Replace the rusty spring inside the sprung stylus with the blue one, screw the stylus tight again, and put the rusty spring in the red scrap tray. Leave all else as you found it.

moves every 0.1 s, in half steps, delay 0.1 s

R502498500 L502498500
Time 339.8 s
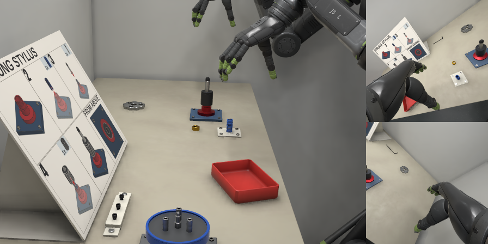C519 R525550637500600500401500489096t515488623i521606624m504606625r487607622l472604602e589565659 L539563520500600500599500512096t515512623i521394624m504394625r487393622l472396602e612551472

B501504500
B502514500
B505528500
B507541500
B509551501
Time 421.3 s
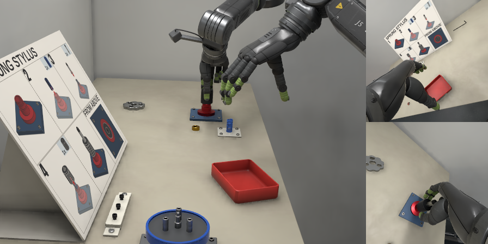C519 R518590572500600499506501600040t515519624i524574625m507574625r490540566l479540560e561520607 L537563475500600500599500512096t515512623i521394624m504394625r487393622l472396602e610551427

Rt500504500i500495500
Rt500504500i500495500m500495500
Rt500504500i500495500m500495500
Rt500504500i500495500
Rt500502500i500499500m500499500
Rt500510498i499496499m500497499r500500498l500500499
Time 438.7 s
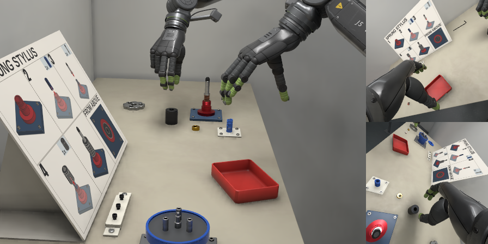C519 R494579555500600500468500405046t515516625i523577625m507577625r490540566l479539560e563510619 L537563475500600500599500512096t515512623i521394624m504394625r487393622l472396602e610550427

R539450527
R553470536500504498500e530464561 Le500500500
R559484540e536470563
R563494542500504500500e538476563
R563498540500504500500e540484561
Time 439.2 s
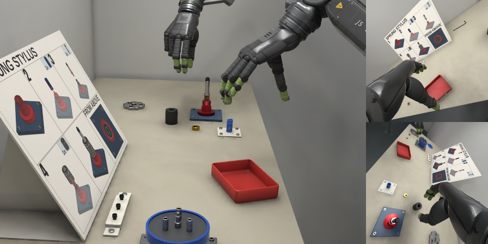C519 R504568563500600500466500406046t515516625i523577625m507577625r490540566l479539560e569501631 L537563475500600500599500512096t515512623i521394624m504394625r487393622l472396602e610550427

R563502540e540488557
R559512540500504498500
R545530532500504500500
R531550521500506500500
R518558509
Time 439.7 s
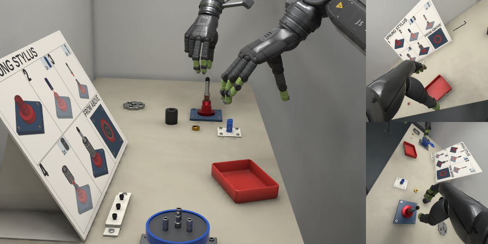C519 R517572571500600500463500407046t515516625i523577625m507577625r490540566l479539560e578499644 L537563475500600500599500512096t515512623i521394624m504394625r487393622l472396602e610550427

R508552502500504500500
R504538500
R502526500500502500500
Re494502496
R502504498
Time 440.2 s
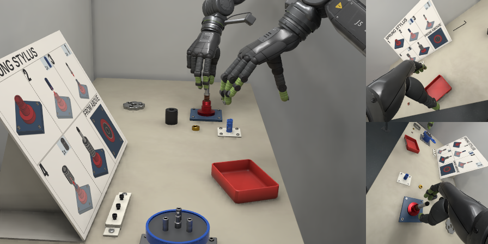C519 R518583572500600500461500408046t515516625i523577625m507577625r490540566l479539560e578504645 L536563475500600500599500512096t515512623i521394624m504394625r487393622l472396602e610550427

hold
hold
hold
Rt500506500i500495500m500495500
R504496498
Ri500495500m500495500
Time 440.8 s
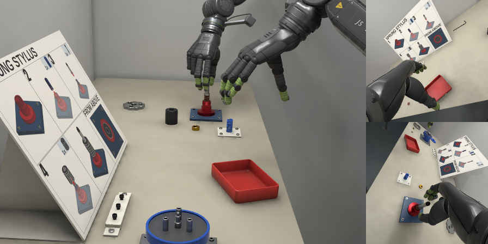C519 R518583572500600500461500408045t516517625i523576625m506576625r490540566l479539560e577503644 L536563475500600500599500512096t515512623i521394624m504394625r487393622l472396602e610550427

Rt499505500i500495500m500495500
Rt499505500i500495500m500495500
R502498500t500505500i500495500m500495500
Rt500506500i500495500m500495500
Rt500506500i500495500m500495500
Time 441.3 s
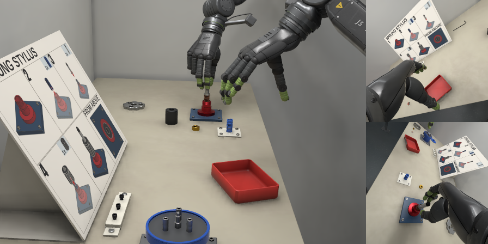C519 R518583572500600500461500408026t515526625i523567625m506567625r490540566l479539560e577503644 L537563475500600500599500512096t515512623i521394624m504394625r487393622l472396602e610550427

Rt500506500i500495500m500495500
Rt500505500i500495500m500495500
Rt500506500i500495500m500495500
Rt500506500i500495500m500495500
Rt500506500i500495500m500495500
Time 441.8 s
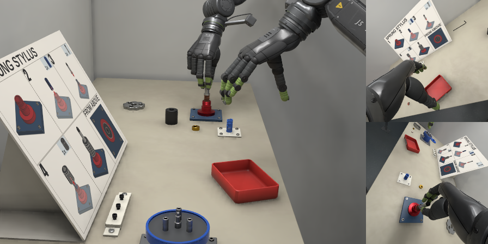C519 R518583572500600500461500408012t515533625i523560626m506560625r490540566l479539560e577503644 L537563475500600500599500512096t515512623i521394624m504394625r487393622l472396602e610550427

Rt500506500i500494500m500495500
Rt500503499i500499500m500499500
Rt500507497i500498498m500498498l500500499
Rt501511496i499497498m499496498r500500497l500500497
Ri499496498m499495497
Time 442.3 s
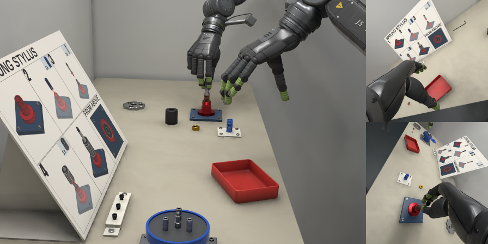C519 R518583572500600500461500408005t515537625i524557625m507557626r490540566l479539559e577503644 L537563475500600500599500512096t515512623i521394624m504394625r487393622l472396602e610550427

Rr500500497l501500497
Ri499495499r500500497l501501497
hold
Rr500500497l500500498
Ri499495498r500500497l500500498
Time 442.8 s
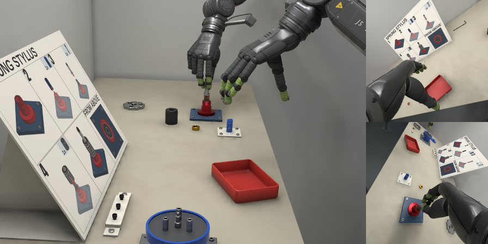C519 R518583572500600500461500408003t515538624i524557626m506556625r491540561l479540554e577503644 L537563475500600500599500512096t515512623i521394624m504394625r487393622l472396602e610550427

hold
hold
Rm500497499r499501498l500501499
hold
hold
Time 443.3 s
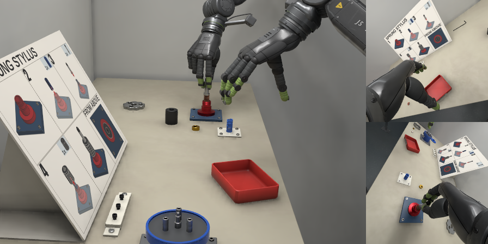C519 R518583572500600500461500408003t515538624i524556625m506556625r490541558l479540552e577503644 L536563475500600500599500512096t515512623i521394624m504394625r487393622l472396602e610550427

Rt500508497r500501499l500501499
hold
hold
Rr500502499
R504498500
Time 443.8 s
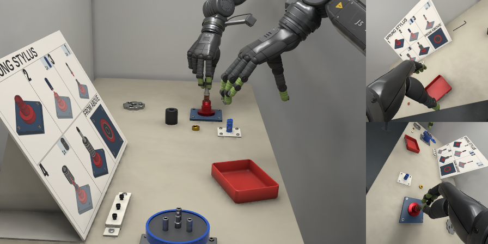C519 R518583572500600500461500408003t515538624i524556625m506557625r490542556l478542551e577503644 L536563475500600500599500512096t515512623i521394624m504394625r487393622l472396602e610550427

R504498502
hold
R502494502
R502490500
R502488500
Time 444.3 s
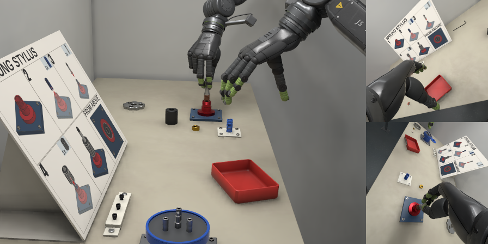C519 R519583572500600500461500408003t515538624i524556625m506557625r490543556l478542551e578503644 L537563475500600500599500512096t515512623i521394624m504394625r487393622l472396602e610550427

R502488498
R502488500
R502486500
R502486500t501508498i498494498
R504488498
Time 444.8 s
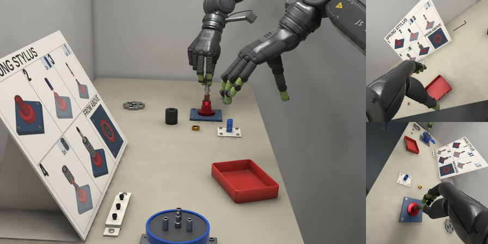C519 R519580572500600500461500408003t515538624i524556625m506557625r490543556l478542551e578502645 L536563475500600500599500512096t515512623i521394624m504394625r487393622l472396602e610550427

R504488500
R502488500
R502488500
R502486498
R502486498
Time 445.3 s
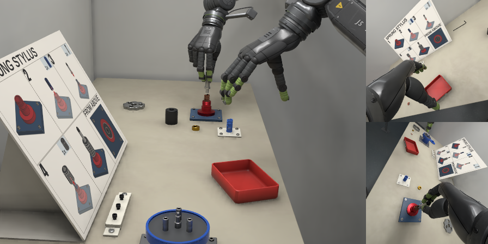C519 R519578572500600500461500408003t515538625i523556625m506557625r490543556l478542551e579501645 L537563475500600500599500512096t515512623i521394624m504394625r487393622l472396602e610550427

R502486498
hold
hold
hold
R496498498
R490498494
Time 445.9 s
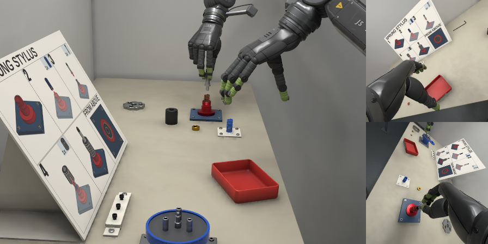C519 R519576572500600500461500408003t515538625i523556625m506557625r490543556l478542551e579500646 L537563475500600500599500512096t515512623i521394624m504394625r487393622l472396602e610550427

R482496485
R477496481
R465494475e473500465
R457494471
R455494468
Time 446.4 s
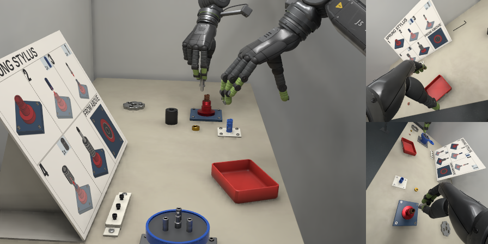C519 R514576569500600500461500408003t515538625i523556625m506557625r490543556l478542551e575501641 L536563475500600500599500512096t515512623i521394624m504394625r487393622l472396602e610550427

R455496468
R457496471
R457494471
R457496469
R457500469
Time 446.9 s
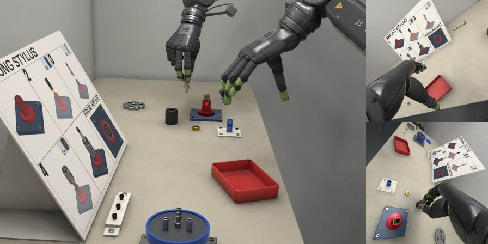C519 R503576562500600500461500408003t515538625i523556625m506557625r490543556l478542551e568504631 L536563475500600500599500512096t515512623i521394624m504394625r487393622l472396602e610550427

R463514473
R473528481e481524457
R486536490e489524472
R496532496e495516484
R502526500e498514492
